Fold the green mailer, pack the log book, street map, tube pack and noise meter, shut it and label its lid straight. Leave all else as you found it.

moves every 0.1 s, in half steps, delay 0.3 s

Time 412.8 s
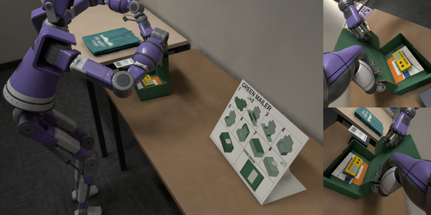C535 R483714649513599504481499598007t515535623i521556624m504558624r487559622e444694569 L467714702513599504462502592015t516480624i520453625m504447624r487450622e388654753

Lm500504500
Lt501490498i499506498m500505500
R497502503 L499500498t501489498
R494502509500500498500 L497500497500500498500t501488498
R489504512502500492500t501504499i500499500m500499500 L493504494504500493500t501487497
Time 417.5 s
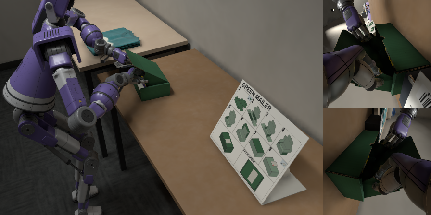C535 R462734645586544526475490596000t515539623i521553625m504553625r488555621e401717541 L447734694586544526467509594000t516470623i521457623m504456624r487453622e357687761

R468496480500482500500t500499500i500503501m500503500r500503500
R462496472500476500500t500495500i500506500m500507500r500506500
R466492461502476500500t500488500i500512500m500513500r500511501
R492482442506494510500t500483500i500517500m500517500r500514501
R517470430510514517500t500481500i500519500m500518500r500518500
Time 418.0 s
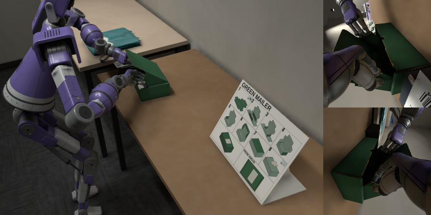C535 R457734641582544536465490593006t515536624i521556625m504556625r488559621e402708534 L448734694586544526467509594000t515470623i521457623m504456624r487453622e357687761

R527464432511524521500t500484500i500517500m500516500r500513500 Lt502486496m500501499
R528464445511526521500r500510500
R526464471511528521500t500496500r500505500
R522466493509528521500
R524466512509528521500
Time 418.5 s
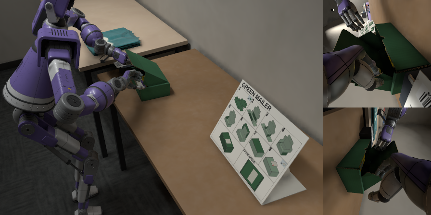C535 R458727626578551536471479593054t515512624i521581625m504581625r488580622e397689522 L448734694586544526467509594000t515470623i521457623m504455624r487453622e357687761

R529468526511528521500
R532470539511526521500
R534470545511526521500
R531470549509526521500
R526472546509526521500
